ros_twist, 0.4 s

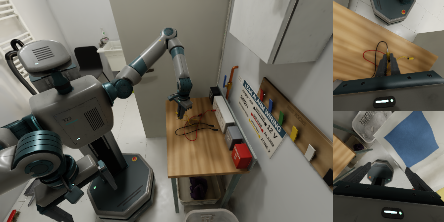R 512 -101 349, 0 0 -100, 0 -100 0, 128. L 272 501 136, -14 -2 -99, -99 10 14, 12. Base. Camera 816 -8 848, -60 44 -66, 65 76 -8

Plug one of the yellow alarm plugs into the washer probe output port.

right_twist: {linear: {x: 0.000, y: 0.000, z: 0.000}, angular: {x: 0.00, y: 0.00, z: 0.00}}
right_gripper: {position: 0.128}
left_twist: {linear: {x: 0.110, y: -0.029, z: 0.006}, angular: {x: 0.14, y: -0.04, z: 0.69}}
left_gripper: {position: 0.000}
cmd_vel: {linear: {x: 0.000, y: 0.000}, angular: {z: 0.000}}
